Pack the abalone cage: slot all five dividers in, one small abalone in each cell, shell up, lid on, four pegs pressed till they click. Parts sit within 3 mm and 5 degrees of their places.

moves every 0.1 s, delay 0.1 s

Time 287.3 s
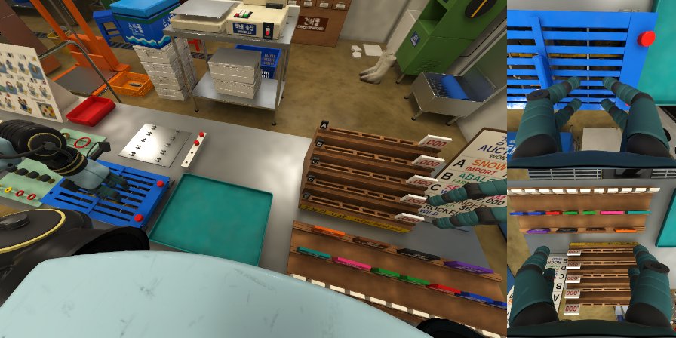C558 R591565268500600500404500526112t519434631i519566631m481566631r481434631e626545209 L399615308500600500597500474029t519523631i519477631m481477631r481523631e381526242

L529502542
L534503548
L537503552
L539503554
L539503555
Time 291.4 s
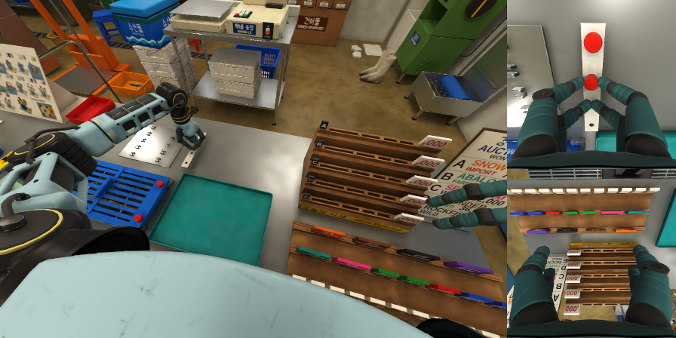C558 R591565268500600500404500526112t519434631i519566631m481566631r481434631e626545209 L440634367500600500597500474015t519515631i519484631m481494628r481507628e400571301

L500486499
L500473499i500515494r500494498
L499458499m500506497
L491452496
L476453491
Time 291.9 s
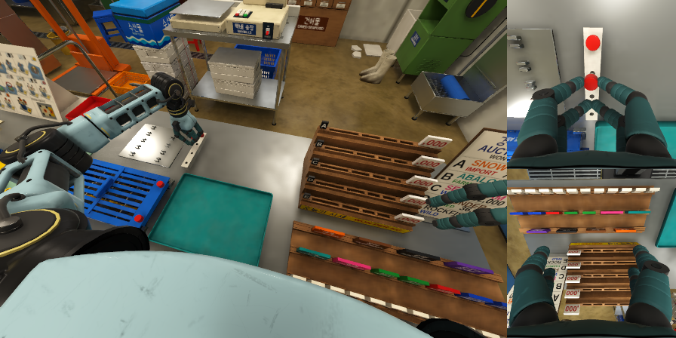C558 R591565268500600500404500526112t519434631i519566631m481566631r481434631e626545209 L439622367500600501597500474014t519514631i519484631m481494628r481507628e399567301

L458464485
L443479480t500492497i500514495m500505498r500495498
L434492477
L430499476i500513495m500504498r500496498
L429500476
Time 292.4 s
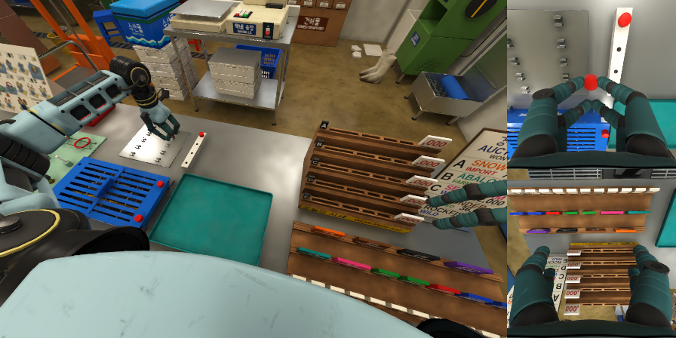C558 R591565268500600500404500526112t519434631i519566631m481566631r481434631e626545209 L418614361500600501596500474015t519515631i519484631m481494628r481507628e387558289

L429500476
L429501476
L429501476
L429501476
L429501476i500514495m500505498r500495498
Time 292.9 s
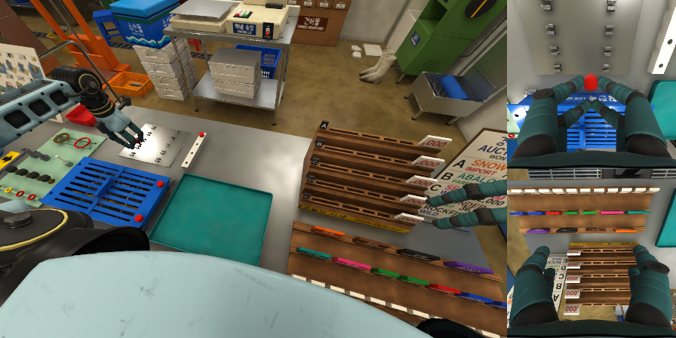C558 R591565268500600500404500526112t519434631i519566631m481566631r481434631e626545209 L388614352501600500597499474015t519515631i519484631m481494628r481507628e379549275

L429501476
L429500476
L430500475
L430501476
L433501476
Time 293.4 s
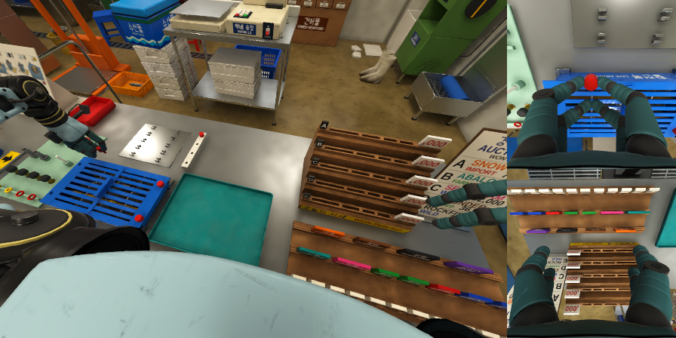C558 R591565268500600500404500526112t519434631i519566631m481566631r481434631e626545209 L359614343501600500597499474015t519515631i519484631m481494628r481507628e378544269

L438501478
L451504482
L467509488
L481511492
hold
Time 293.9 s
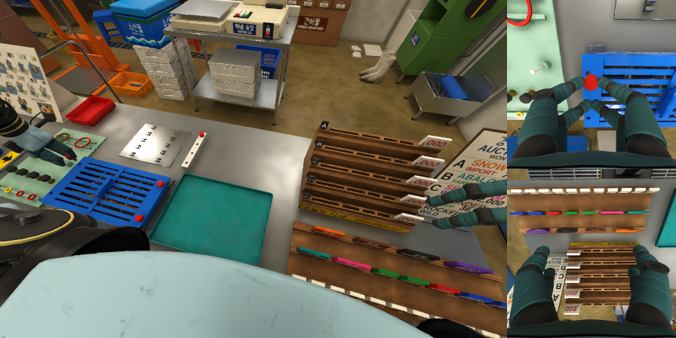C558 R591565268500600500404500526112t519434631i519566631m481566631r481434631e626545209 L340617337501600500596499474015t519515631i519484631m481494628r481507628e379546272

L497504497
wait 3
L501500499
hold
L502500499
L503500499
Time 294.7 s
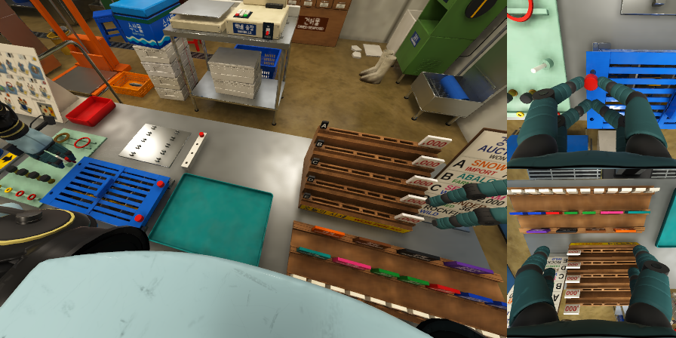C558 R591565268500600500404500526112t519434631i519566631m481566631r481434631e626545209 L339618336500600500597500474015t519515631i519484631m481494628r481507628e379547272

hold
hold
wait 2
L501501499
L501503499
L502505499
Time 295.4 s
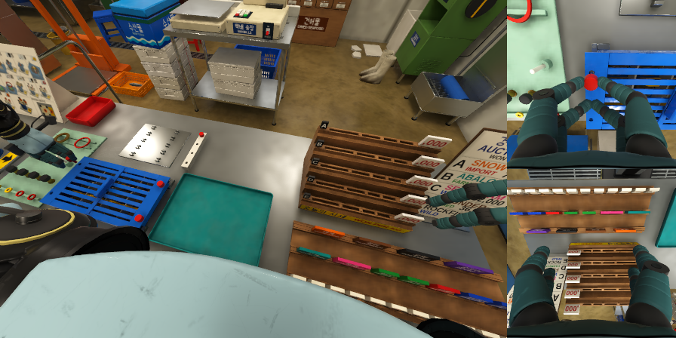C558 R591565268500600500404500526112t519434631i519566631m481566631r481434631e626545209 L340618337500600500597500474015t519515631i519484631m481494628r481507628e379547272

L502507499
L502507499
L502507499
L501507499
L501507499
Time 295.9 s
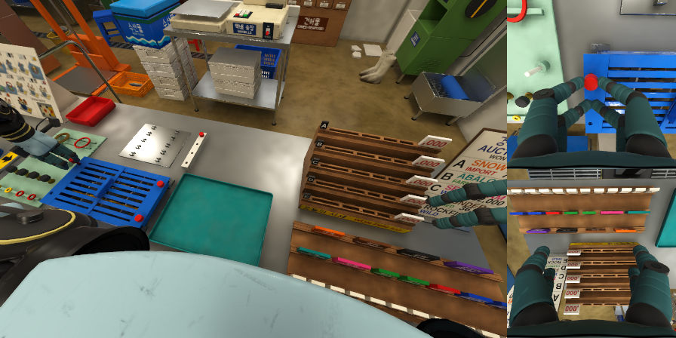C558 R591565268500600500404500526112t519434631i519566631m481566631r481434631e626545209 L340621337500600500597500474015t519515631i519484631m481494628r481507628e379547273

L501507499
L501507498
L501508498
L501509498
L501511499i500515493m500506497
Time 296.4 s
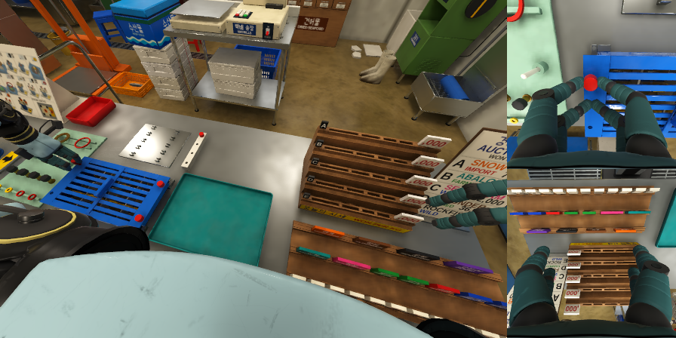C558 R591566268500600500404500526112t519434631i519566631m481566631r481434631e626545209 L340624337500600501597500474014t519514631i519483631m481494628r481507628e379548274

L501510499i500516493r500494497
L501510498t500492497i500516493m500507497r500493497
L501509498t500490496i500518493m500508496r500491496
Lm500509495
L501507499
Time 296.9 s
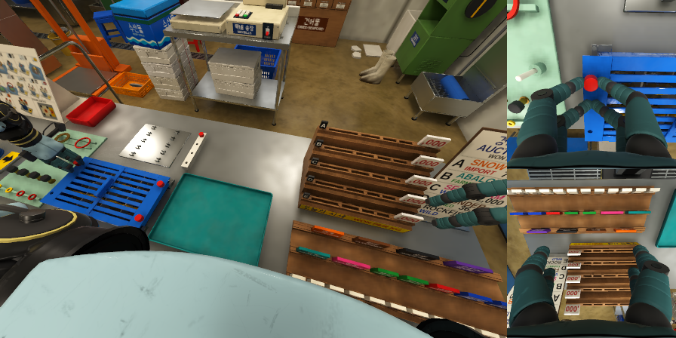C558 R591566268500600500404500526112t519434631i519566631m481566631r481434631e626545209 L340626337500600501597500474014t519514630i519484630m481495628r481506628e379549274

hold
L501505499
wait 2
L501501499
L501499499t500492498i500514495m500507497r500493497
L501498499t500497499i500505498m500502499r500498499
Lt500501500i500499500m500499500r500501500
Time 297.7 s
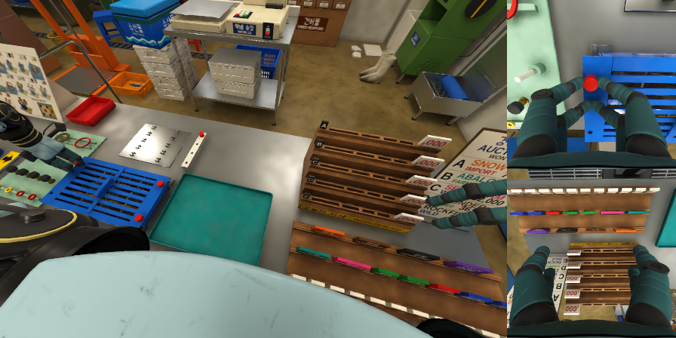C558 R591565268500600500404500526112t519434631i519566631m481566631r481434631e626545209 L340625337500600500597500474015t519515631i519483630m481494628r481507628e379549274

Lt500503500i500497500m500497500r500503500
Lt500505500i500495500m500495500r500505500
Lt500506500i500493500m500489501r500510501
Lt500504500i500495500m500488502r500511502
Li500500501m500490502r500509502
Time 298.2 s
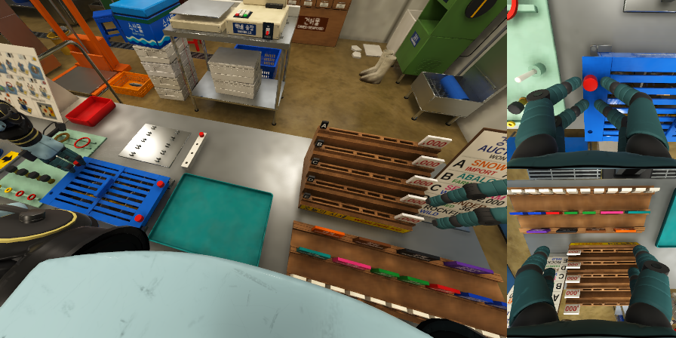C558 R591565268500600500404500526112t519434631i519566631m481566631r481434631e626545209 L340625337500600500597500474028t519521631i519476630m481485629r481516629e379549274

L501499498r500506502
L502492499
L505484500t500502500i500499500m500497501r500503501
L516480505i500499500
L530482510r500502500
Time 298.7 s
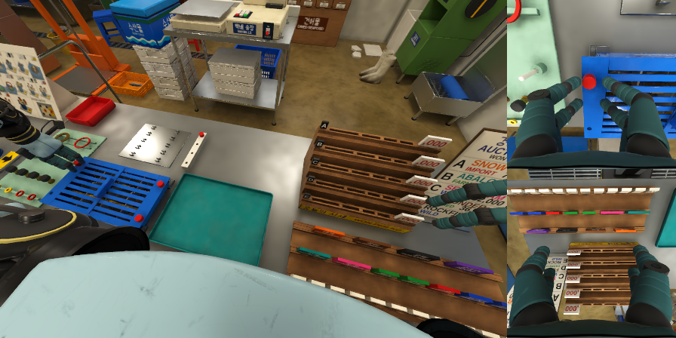C558 R591565268500600500404500526112t519434631i519566631m481566631r481434631e626545209 L342621338500600500597500474029t519523631i519477631m481478631r481522631e379547272

L546488517
L555494522m500499500
L562499525
L564501525
L565502525
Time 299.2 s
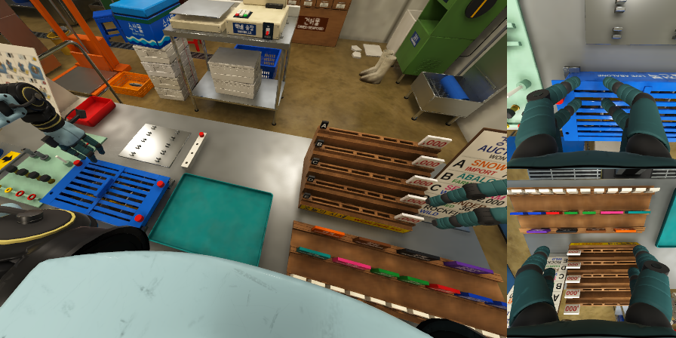C558 R591565268500600500404500526112t519434631i519566631m481566631r481434631e626545209 L361619345500600500597500474030t519523631i519477631m481477631r481523631e379546272

L565502526
L565502526
L565502526
L565501526
L565501525e518523534
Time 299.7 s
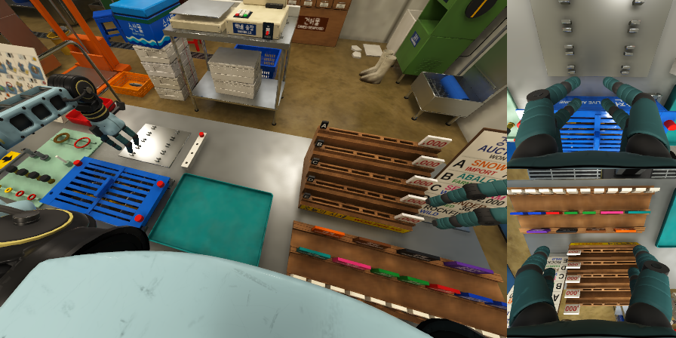C558 R591565268500600500404500526112t519434631i519566631m481566631r481434631e626545209 L390620357500600500597500474030t519523631i519477631m481477631r481523631e382554281

L565501525
L565501526
L565501526
L565502526
L565502526
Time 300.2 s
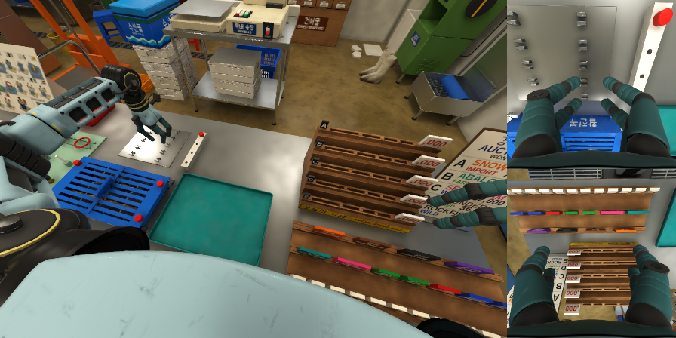C558 R591565268500600500404500526112t519434631i519566631m481566631r481434631e626545209 L417620368500600500597500474030t519523631i519477631m481477631r481523631e392562295

L564502525
L559501523
L551501519
L538504514
L526506509
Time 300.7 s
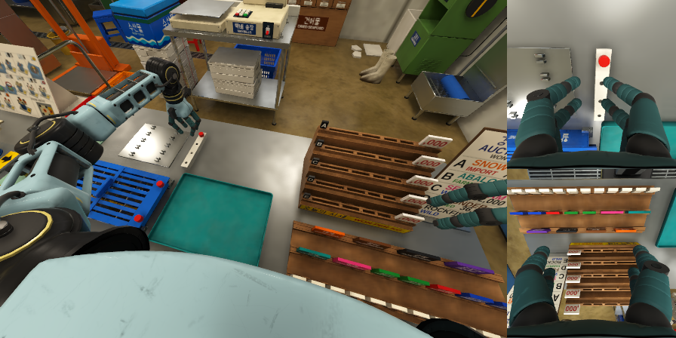C558 R591565268500600500404500526112t519434631i519566631m481566631r481434631e625545209 L440621378500600499597500474030t519523631i519477631m481477631r481523631e407567307

L514506504
hold
hold
hold
hold
hold
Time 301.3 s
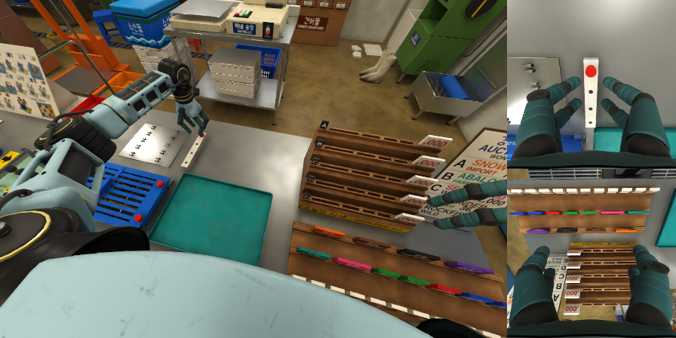C558 R591565268500600500404500526112t519434631i519566631m481566631r481434631e626545209 L444623379500600500597500474030t519523631i519477631m481477631r481523631e410568309

hold
L498500498
hold
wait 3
L499507498
L498514498
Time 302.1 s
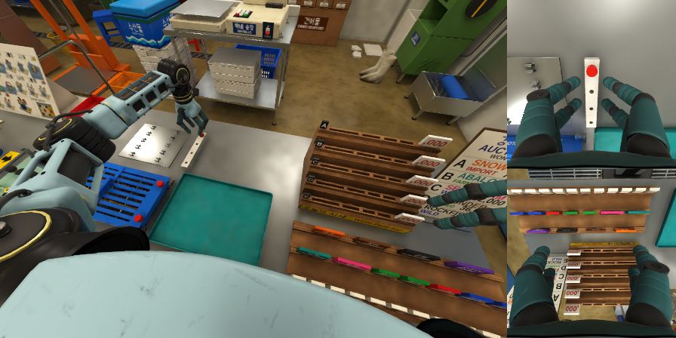C558 R591565268500600500404500526112t519434631i519566631m481566631r481434631e626545209 L443623379500600500597500474030t519523631i519477631m481477631r481523631e409568309

L498521498
L499523498
L499522498
L500519498
L500513498
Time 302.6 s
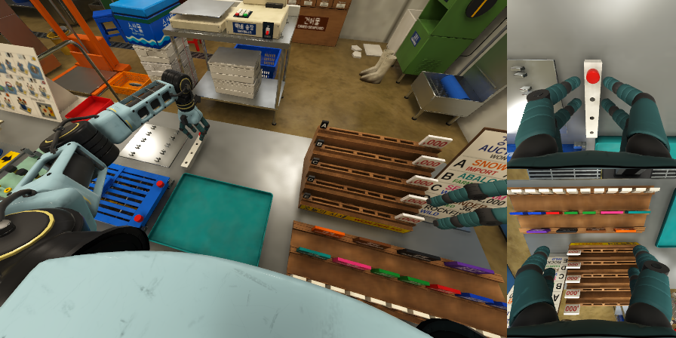C558 R591565268500600500404500526112t519434631i519566631m481566631r481434631e626545209 L443632379500600500597500474030t519523631i519477631m481477631r481523631e410571308

Lt500495500i500505500m500505500r500495500
Lt500490500
Lt500496500i500505500m500505500r500495500
Lt500495500i500505500m500505500r500495500
Lt500501500i500505500m500505500r500495500
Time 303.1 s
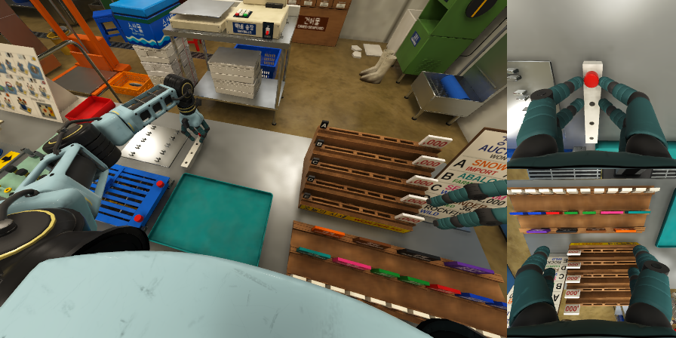C558 R591565268500600500404500526112t519434631i519566631m481566631r481434631e626545209 L443633379500600500597500474018t519517631i519482631m481482631r481518631e411571308

Lt500497499i500504499m500503499r500497499
Lt500494498i500508497m500508497r500492497
Lt500489496i500513494m500512494r500488494
hold
Lt500489497i500514495m500508497r500492497
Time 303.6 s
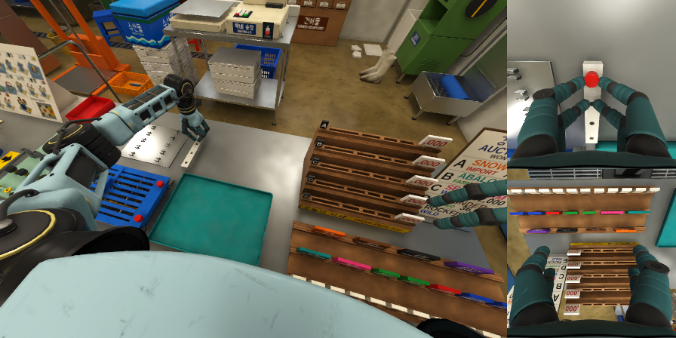C558 R591565268500600500404500526112t519434631i519566631m481566631r481434631e626545209 L443633379500600500597500474015t519515630i519484631m481493627r481507627e411571308

L499498499t500490497i500514495m500504499r500496499
L499491499
L499480499
L499464499
L497453497
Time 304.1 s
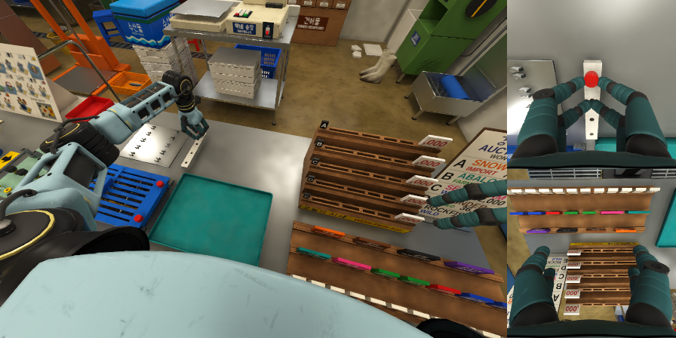C558 R591565268500600500404500526112t519434631i519566631m481566631r481434631e626545209 L443630379500600500596500474014t519515631i519484631m481494627r481506627e410570308

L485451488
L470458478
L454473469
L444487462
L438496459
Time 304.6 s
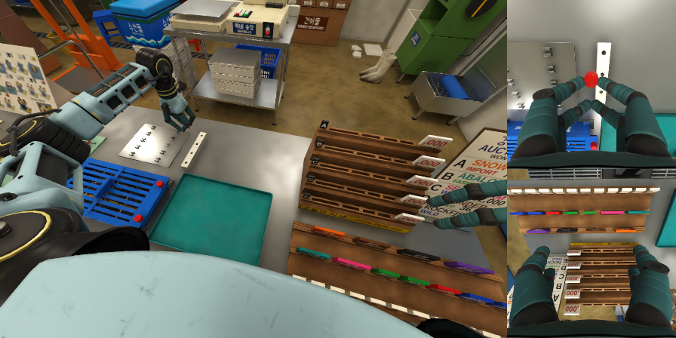C558 R591565268500600500404500526112t519434631i519566631m481566631r481434631e626545209 L430613371500600501596500474014t519515631i519484631m481494627r481506627e397563300

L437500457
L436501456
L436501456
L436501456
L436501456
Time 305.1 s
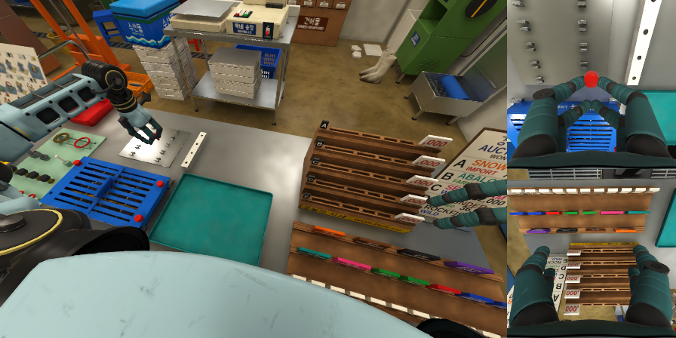C558 R591565268500600500404500526112t519434631i519566631m481566631r481434631e626545209 L404613354500600501596500474008t519512630i519487630m481494627r481506627e381552280

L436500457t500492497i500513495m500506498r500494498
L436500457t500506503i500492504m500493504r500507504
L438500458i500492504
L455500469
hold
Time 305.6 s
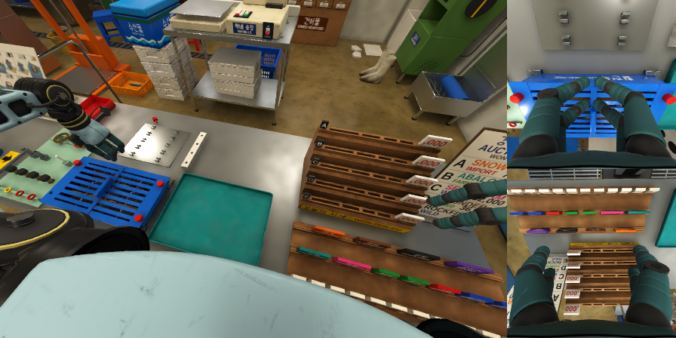C558 R591565268500600500404500526112t519434631i519566631m481566631r481434631e626545209 L381614339500600500596500474007t519512631i519489631m481489631r481511631e377540265

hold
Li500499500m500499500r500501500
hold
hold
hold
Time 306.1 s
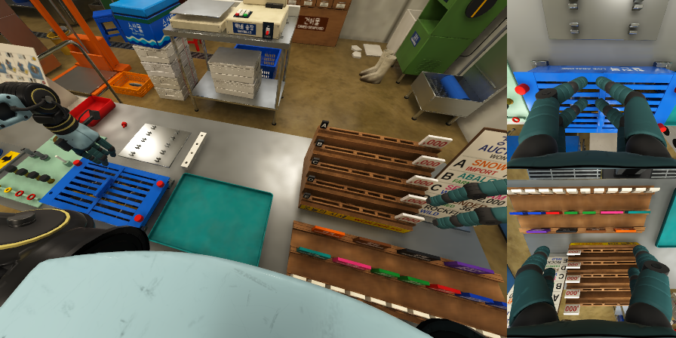C558 R591565268500600500404500526112t519434631i519566631m481566631r481434631e626545209 L377613337500600500597500474010t519513631i519487631m481487631r481513631e377538262

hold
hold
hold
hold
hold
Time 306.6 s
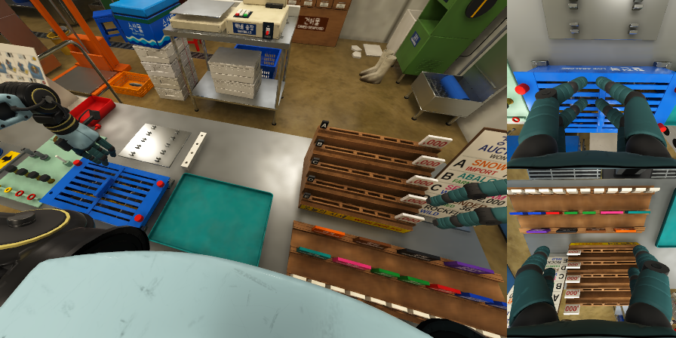C558 R591565268500600500404500526112t519434631i519566631m481566631r481434631e626545209 L377613337500600500597500474010t519513631i519486631m481486631r481514631e377538262

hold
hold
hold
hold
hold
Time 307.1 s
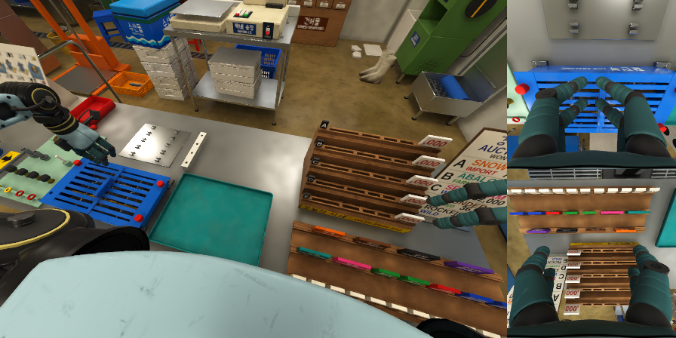C558 R591565268500600500404500526112t519434631i519566631m481566631r481434631e626545209 L377613337500600500597500474010t519513631i519486631m481486631r481514631e377538262

L502500502500495500500t500510500i500490500m500491500r500509500
L505501506500490500500
L509502512500482500500i500492500m500492500r500508500
L513503517500476500500
L516504522500470500500
L519505525501466500500
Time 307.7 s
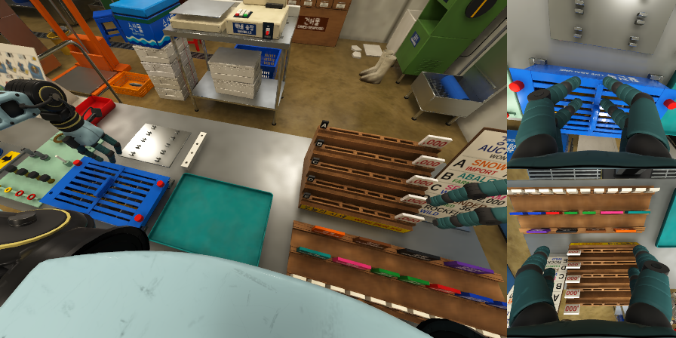C558 R591565268500600500404500526112t519434631i519566631m481566631r481434631e626545209 L380614340500600500600500491029t519523631i519477631m481478631r481522631e378540265

L519505526501464500500
L520505527501463500500
L520504527500463500500
L520505527500462500500
L520504527500462501500
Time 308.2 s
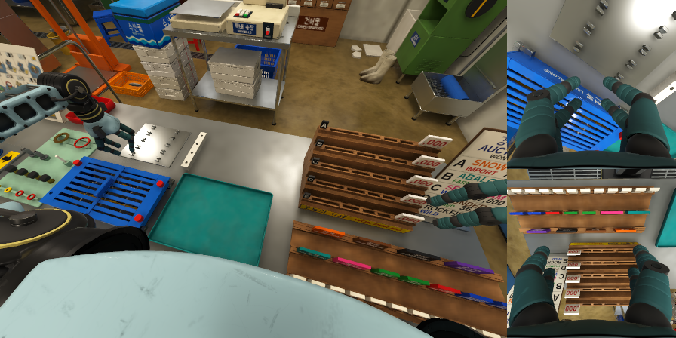C558 R591565268500600500404500526112t519434631i519566631m481566631r481434631e626545209 L388616353501600500589500545030t519523631i519477631m481477631r481523631e380551277

L520505527501463501500
L520504527501463501500
L520504526501463500500
L520504526500463500500
L519505526500463500500
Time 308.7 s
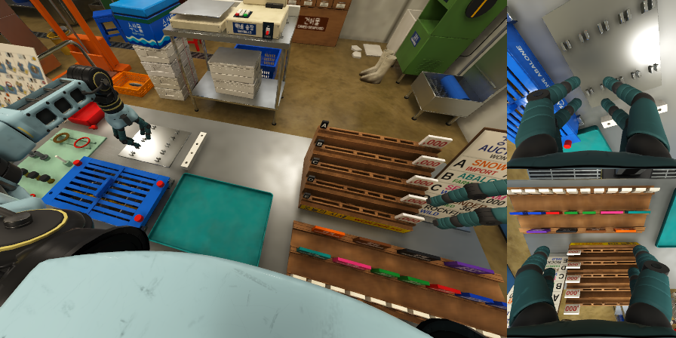C558 R591565268500600500404500526112t519434631i519566631m481566631r481434631e626545209 L396618364500600500554500584030t519523631i519477631m481477631r481523631e387559288

L518505525500466501500
L516504522501469501500
L513502517501476501500
L510501511501482500500
L506501506
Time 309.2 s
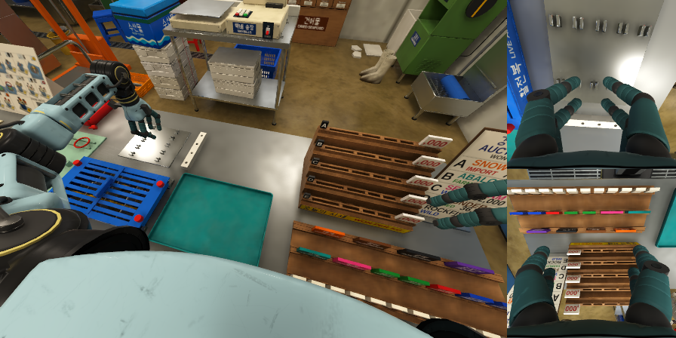C558 R591565268500600500404500526112t519434631i519566631m481566631r481434631e626545209 L403620373500600500515500599030t519523631i519477631m481477631r481523631e393564296

L503501502500495500500
hold
hold
hold
hold
B500505500
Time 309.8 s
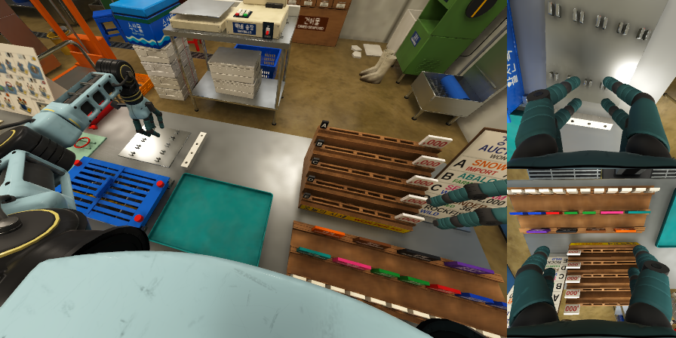C558 R591565268500600500404500526112t519434631i519566631m481566631r481434631e626545209 L404620375500600500506500600030t519523631i519477631m481477631r481523631e395564298

B501514500
B501524500
B501533501
B502541501
B502548501
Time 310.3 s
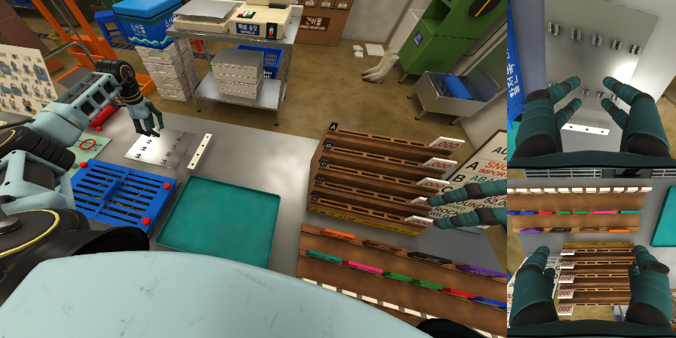C558 R590565268500600500404500526112t519434631i519566631m481566631r481434631e625545209 L404620375500600500506500600030t519523631i519477631m481477631r481523631e394564298

B502555500
B503559500
B503562501
B503564501
B503564501
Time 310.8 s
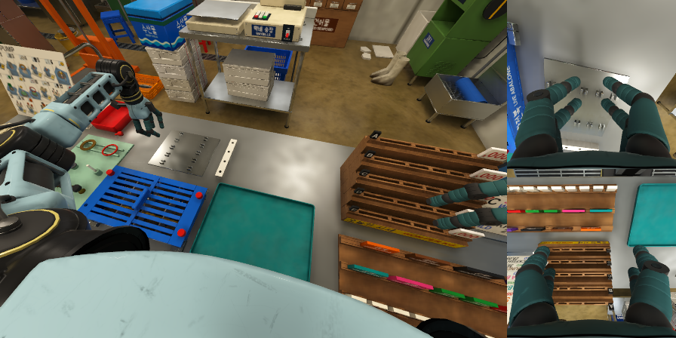C558 R591565268500600500404500526112t519434631i519566631m481566631r481434631e622545210 L404620375500600500506500600030t519523631i519477631m481477631r481523631e392564299

B503561501
B502558501
B502554501
B502548501
B502540500
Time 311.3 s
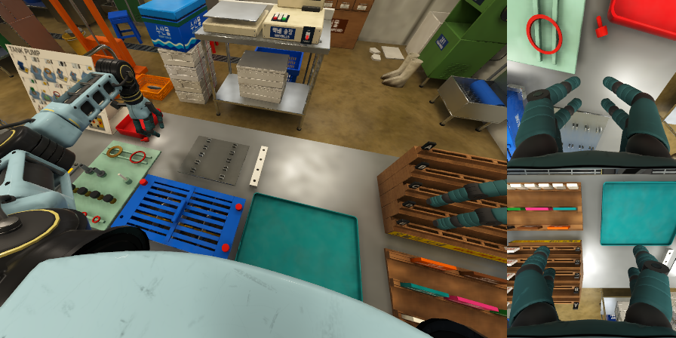C558 R591565268500600500404500526112t519434631i519566631m481566631r481434631e624545209 L404620375500600500506500600030t519523631i519477631m481477631r481523631e393564299

B502532500
B501523500
B500513500
hold
hold
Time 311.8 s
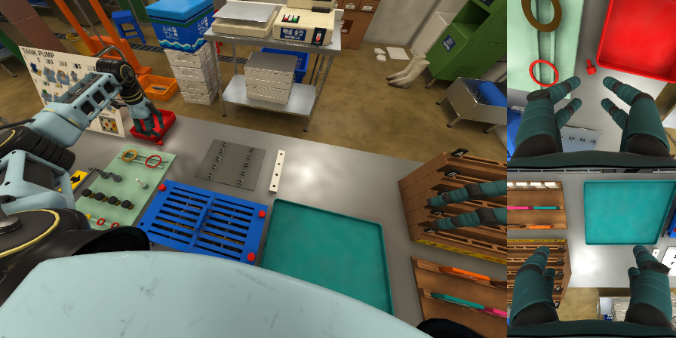C558 R591565268500600500404500526112t519434631i519566631m481566631r481434631e627545208 L405620375500600499506501600030t519523631i519477631m481477631r481523631e396564298

hold
hold
hold
hold
L500499498
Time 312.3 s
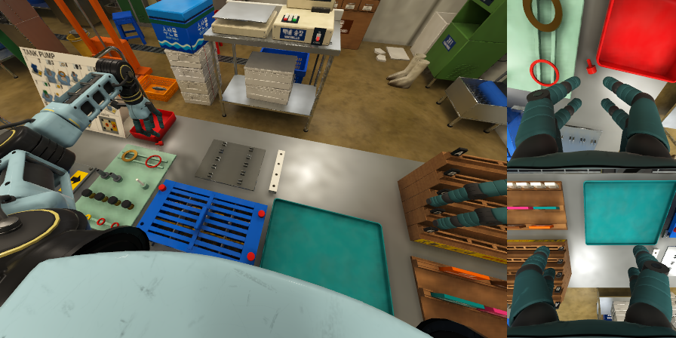C558 R591565268500600500404500526112t519434631i519566631m481566631r481434631e626545209 L404620375500600500506500600030t519523631i519477631m481477631r481523631e395564298

hold
hold
hold
L503507498500500502500
L505515498501499504500
L508524497501499505500
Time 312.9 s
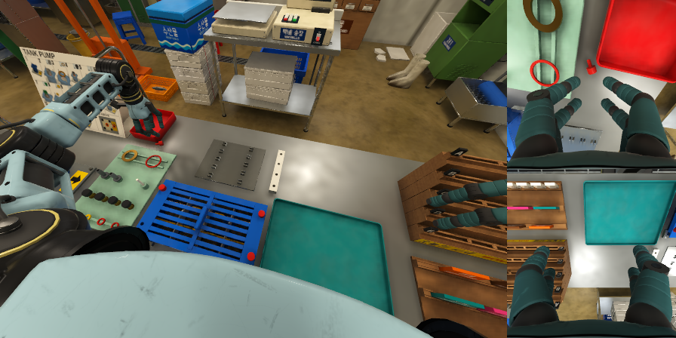C558 R591565268500600500404500526112t519434631i519566631m481566631r481434631e626545209 L404621375499600500506501600030t519523631i519477631m481477631r481523631e396565298

L507529497501499505500
L505531498501499504500
L502529499
L500526499
L499522498
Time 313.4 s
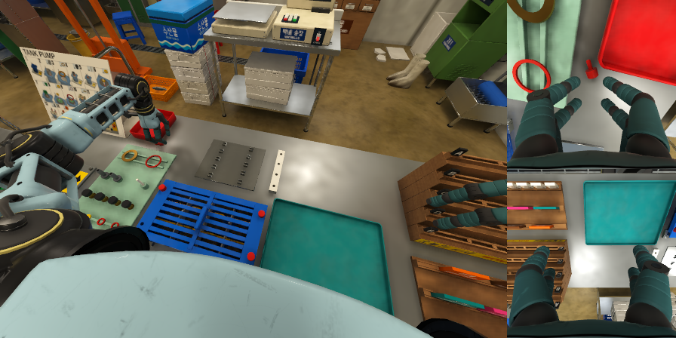C558 R591565268500600500404500526112t519434631i519566631m481566631r481434631e626545209 L406633375493600500504500600030t519523631i519477631m481477631r481523631e397569298

L499517498
L500514498
hold
hold
hold
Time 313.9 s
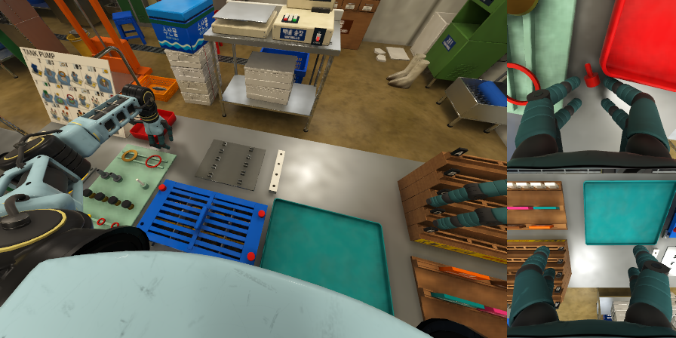C558 R591565268500600500404500526112t519434631i519566631m481566631r481434631e626545209 L406639375493600501504500600030t519523631i519477631m481477631r481523631e398571299

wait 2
L499500499
Lt500495500i500506500m500506500r500494500
hold
Lt500495500m500506500r500494500
Lt500495500i500505500m500505500r500495500
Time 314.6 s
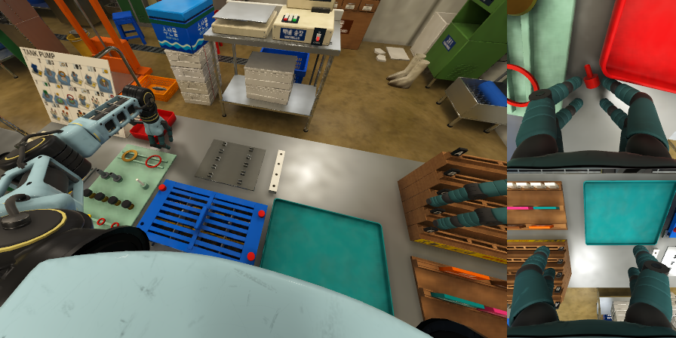C558 R591565268500600500404500526112t519434631i519566631m481566631r481434631e626545209 L406639375493600501504500600021t519519631i519481631m481481631r481518631e398571299

Lt500496499i500506498m500506498r500494498
hold
Lt500496498i500507497m500505498r500495498
L500500498i500507498
hold
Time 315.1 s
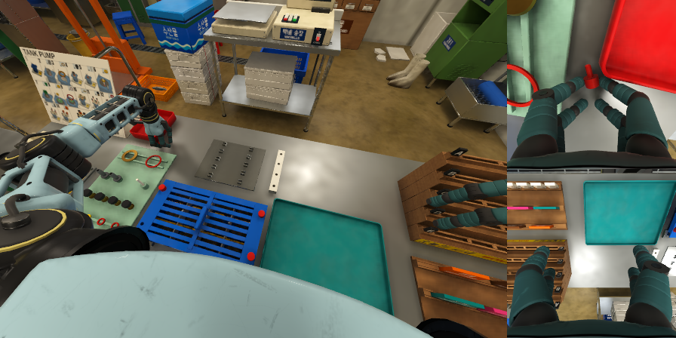C558 R591565268500600500404500526112t519434631i519566631m481566631r481434631e626545209 L406639375493600501504500600017t519517631i519483631m481488630r481512630e398571299

Lt500496499
hold
L503499499
L506498499
L511498499
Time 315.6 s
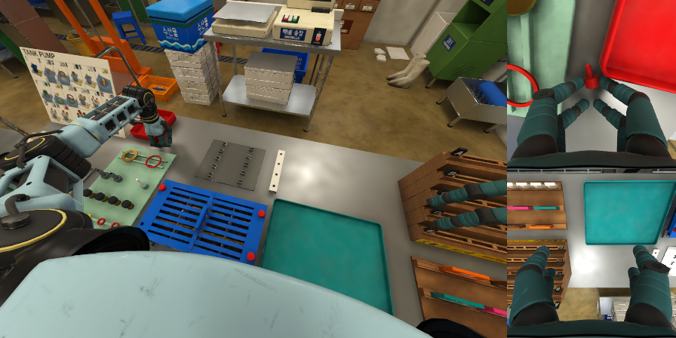C558 R591565268500600500404500526112t519434631i519566631m481566631r481434631e626545209 L406639375493600501504500600017t519517631i519484631m481489629r481510629e398571299

L514498499
L517499499
L518499499
L518500498
L516500498
